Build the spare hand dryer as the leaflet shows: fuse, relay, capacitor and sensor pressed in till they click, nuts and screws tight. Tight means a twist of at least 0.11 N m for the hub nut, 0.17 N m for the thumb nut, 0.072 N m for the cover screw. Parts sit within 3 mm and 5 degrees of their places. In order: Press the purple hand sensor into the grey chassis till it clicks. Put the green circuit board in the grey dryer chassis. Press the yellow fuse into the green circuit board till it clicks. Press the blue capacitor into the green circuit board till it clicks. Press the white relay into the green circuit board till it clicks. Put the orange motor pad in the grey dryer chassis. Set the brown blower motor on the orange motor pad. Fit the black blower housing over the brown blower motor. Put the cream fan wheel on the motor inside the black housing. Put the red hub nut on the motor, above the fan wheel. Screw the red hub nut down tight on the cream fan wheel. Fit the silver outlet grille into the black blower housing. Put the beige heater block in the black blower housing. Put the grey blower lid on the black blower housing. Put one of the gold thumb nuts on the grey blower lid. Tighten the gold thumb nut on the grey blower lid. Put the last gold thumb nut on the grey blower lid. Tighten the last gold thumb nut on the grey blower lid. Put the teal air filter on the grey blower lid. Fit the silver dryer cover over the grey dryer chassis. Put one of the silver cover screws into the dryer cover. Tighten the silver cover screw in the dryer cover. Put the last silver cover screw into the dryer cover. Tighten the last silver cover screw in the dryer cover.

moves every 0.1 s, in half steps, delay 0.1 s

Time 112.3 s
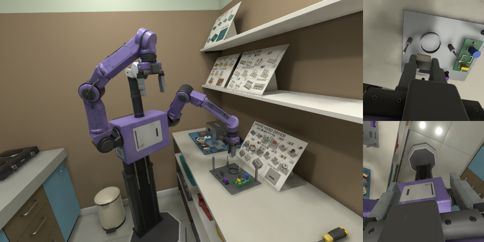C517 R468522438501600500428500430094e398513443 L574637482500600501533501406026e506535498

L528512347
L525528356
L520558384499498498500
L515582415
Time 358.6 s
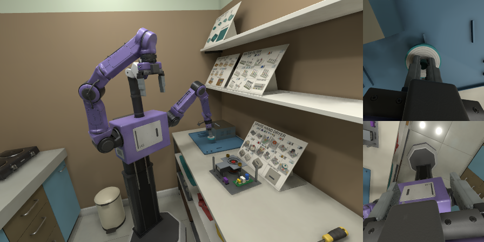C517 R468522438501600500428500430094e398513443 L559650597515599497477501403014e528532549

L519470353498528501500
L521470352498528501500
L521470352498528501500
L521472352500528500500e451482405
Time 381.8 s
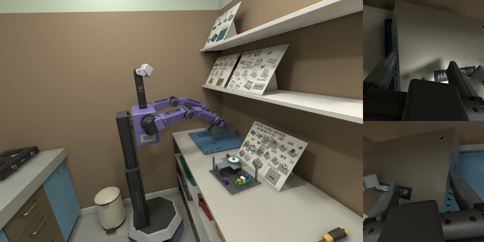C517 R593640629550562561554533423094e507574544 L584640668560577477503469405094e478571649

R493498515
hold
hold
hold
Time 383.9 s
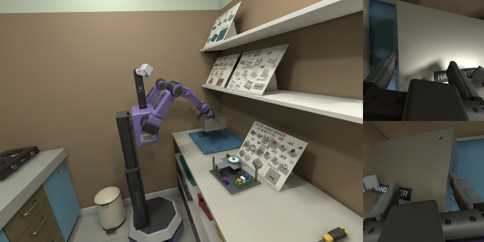C517 R565606607551562559553531421094e488527523 L556607646560577478504470405094e454526628

hold
hold
hold
hold
B499500498
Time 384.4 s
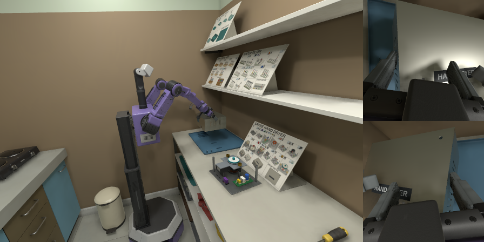C517 R564606607551563559553532421094e487527523 L555606646560577478504470405094e454526628

B497500495
B495500491
B493500488
B492500486
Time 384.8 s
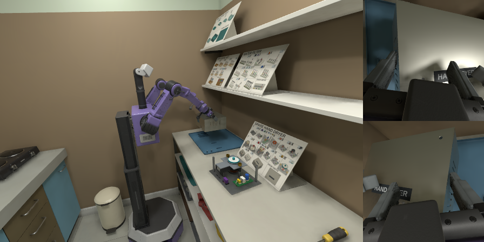C517 R564606604552563558552531420094e485527521 L555607643559577477502470405094e454526626

B491500484
B491500483
R493496515 B490500482
B490500482
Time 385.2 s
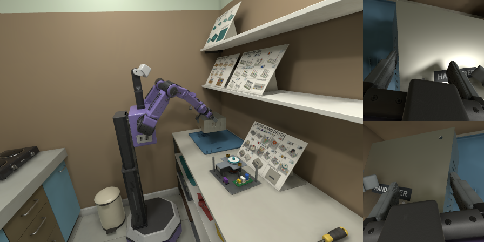C517 R562606596554563556548532418094e480527517 L555606635558577474498470405094e453526623

B489500481
B490500482
B490500483
B491500485
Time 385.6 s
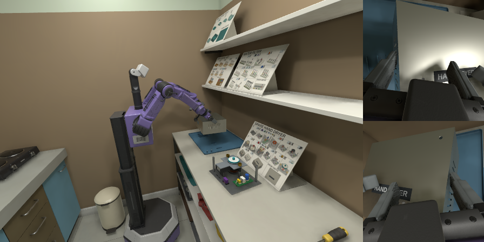C517 R559606587557563553544532416094e473527512 L555606627557577471493470405094e452526620

B492500487
B493500489
B495500491
B496500494
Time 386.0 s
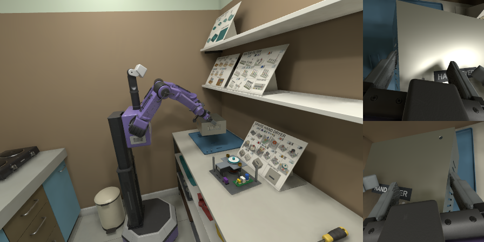C517 R557606581559563551541532414094e469527509 L554606621556577469490470405094e451526618

hold
B499500499
B498500497
B496500494
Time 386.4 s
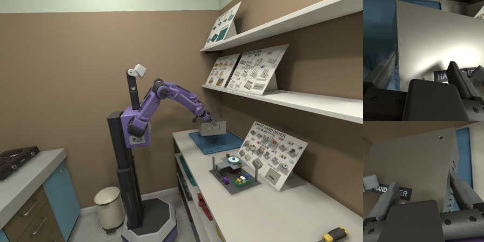C517 R557606580559563551540532414094e467527509 L554607620556577469489470405094e451526617

B495500491
B493500488
B491500485
B490500483
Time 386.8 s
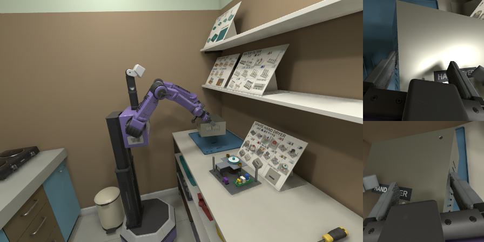C517 R554606575561563549538532413094e463527506 L553607615555577467486470406094e450526615

B490500482
B490500482
B490500482
B491500483
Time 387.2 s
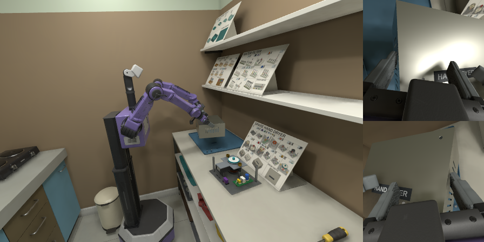C517 R551606566563563546533531411094e456527502 L551606606553577464481470407094e448526612

B491500485
B493500488
B494500491
B496500494
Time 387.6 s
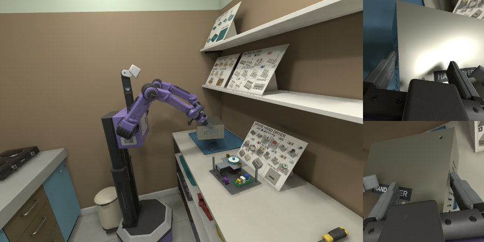C517 R548606560565562543530532410094e451527500 L550606600552577462478470407094e447526610

hold
B500500498
B500500498
B500500495
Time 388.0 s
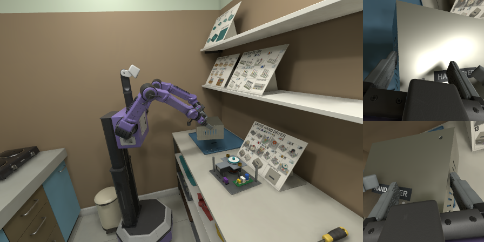C517 R547606559565563543529531410094e450527499 L550606599551577462477470408094e447526609

B500500492
B500500489
B500500487
B500500485
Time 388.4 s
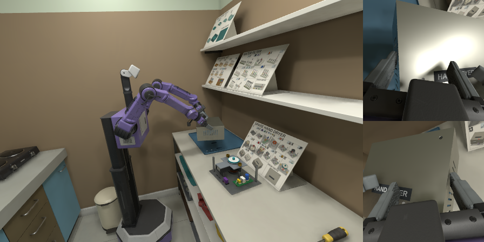C517 R547606554566563541527531409094e448527498 L551606594550577461474470408094e449526608

B500500483
B500500482
L497496485 B500500482
B500500482
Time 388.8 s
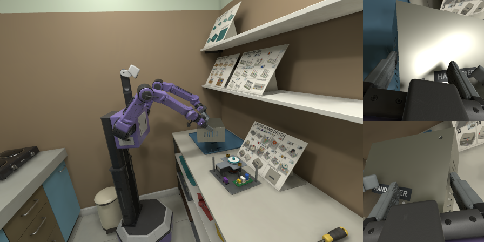C517 R547606545569563537521532408094e445527495 L553606585548577458469470410094e451526605

B500500483
B500500484
B500500485
B500500487
